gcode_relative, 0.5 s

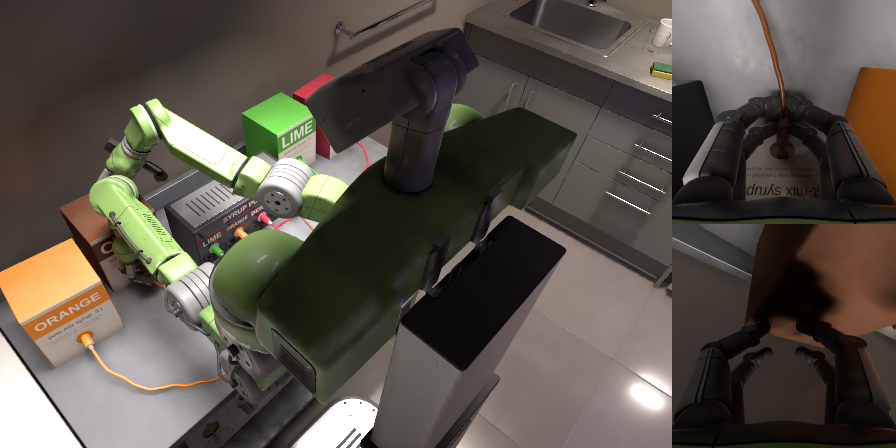R 744 136 215, 50 34 -80, -57 82 0, 27, tips 18 -22 146, 18 21 146, -18 22 147, -18 -22 146. L 579 181 58, -6 0 -100, 3 100 -1, 2, tips 19 8 148, 18 -10 147, -18 -14 146, -18 13 146. Base. Camera -215 408 1025, 45 -51 -73, -72 -70 4

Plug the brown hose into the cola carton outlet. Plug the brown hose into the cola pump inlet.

T1 G91 G1 X0.0 Y0.0 Z0.0 A0.0 B0.0 C0.0 S17.0
T1 M100 (thumb) -0.7 5.4 -2.4
T1 M100 (index) 0.0 -8.4 -2.7
T1 M100 (middle) 0.0 -9.0 -3.0
T1 M100 (ring) 0.0 8.3 -2.9
T2 G91 G1 X15.6 Y0.1 Z-0.1 A0.0 B0.0 C0.0 S0.0
M100 (base) -0.4 0.0 0.0
